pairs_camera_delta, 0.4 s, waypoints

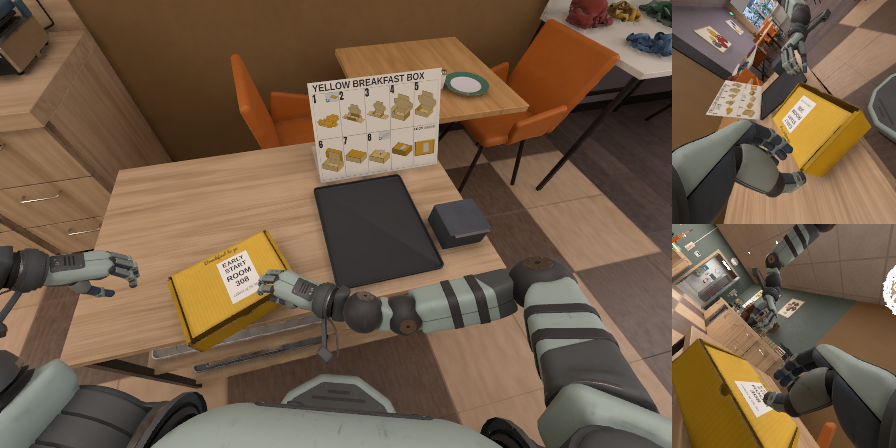R -137 144 565, -67 24 70, -65 -65 -39, 18, tips 13 24 105, 18 54 105, 4 55 105, -10 54 102. L -409 120 524, 3 56 83, -84 47 -28, 27, tips 12 -19 105, 18 -58 105, 4 -59 105, -11 -59 102. Base. Head 4 55. Camera 1429, 0 -57 -82

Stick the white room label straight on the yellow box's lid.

R: position x=-47 y=+78 z=-19 rotation rx=+2.6 ry=-0.8 rz=-9.5 grip=+1 thumb thumb_x=+0 thumb_y=+0 thumb_z=+0 index index_x=+0 index_y=+0 index_z=+0 middle middle_x=+0 middle_y=+0 middle_z=+0 ring ring_x=+0 ring_y=-1 ring_z=+0 | L: grip=+1 thumb thumb_x=-1 thumb_y=+1 thumb_z=+0 index index_x=+0 index_y=+0 index_z=+0 middle middle_x=+0 middle_y=+1 middle_z=+0 ring ring_x=+0 ring_y=+0 ring_z=+0 | base forward=+0 left=+0 turn_left=+0.0 | head pan=-0.9 tilt=+0.0
